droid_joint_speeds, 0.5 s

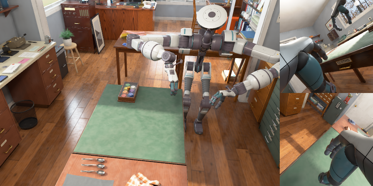R joints 139 69 -100 122 68 -60 47, 710 -270 964, 6 1 -100, 97 23 6, 59, tips 21 18 153, 30 98 154, 6 98 155. L joints 120 62 -114 124 128 19 -52, 671 61 843, 43 -53 -73, -47 57 -68, 80, tips 21 -8 153, 30 -108 155, 6 -108 155. Torso joints 326. Base. Camera 2113 -292 1849, -83 -13 -55, -16 99 0

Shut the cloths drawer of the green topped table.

done
